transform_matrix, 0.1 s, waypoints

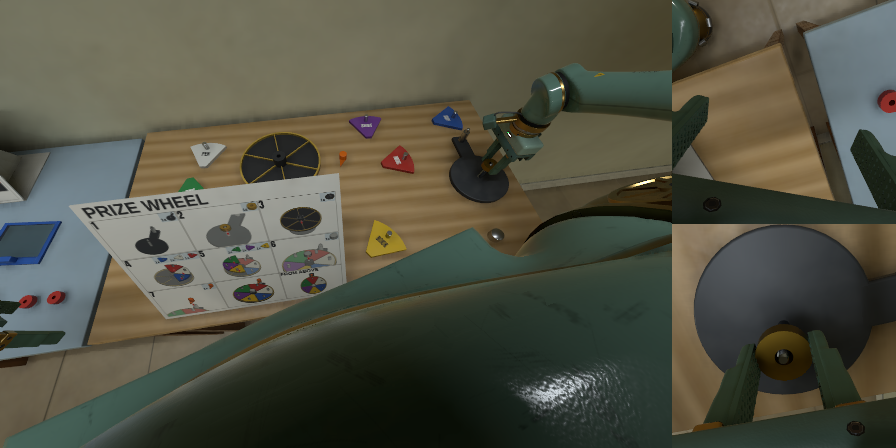R 327 -588 71, 0 0 -100, 96 -28 0, 38. L 352 471 126, 0 0 -100, 74 67 0, 110. Base. Camera 116 -25 569, 39 -17 -90, -40 -91 0
right matrix: 0.284 0.959 -0.004 0.327 0.959 -0.284 0.002 -0.588 0.000 -0.004 -1.000 0.071; gripper: 0.038
left matrix: -0.669 0.743 -0.002 0.352 0.743 0.669 -0.004 0.471 -0.001 -0.004 -1.000 0.126; gripper: 0.110
base: 0.000 0.000 0.000

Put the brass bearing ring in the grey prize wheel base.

right matrix: 0.280 0.960 -0.001 0.327 0.960 -0.280 0.004 -0.588 0.003 -0.002 -1.000 0.035; gripper: 0.027
left matrix: -0.671 0.742 -0.002 0.352 0.742 0.671 -0.004 0.471 -0.001 -0.004 -1.000 0.126
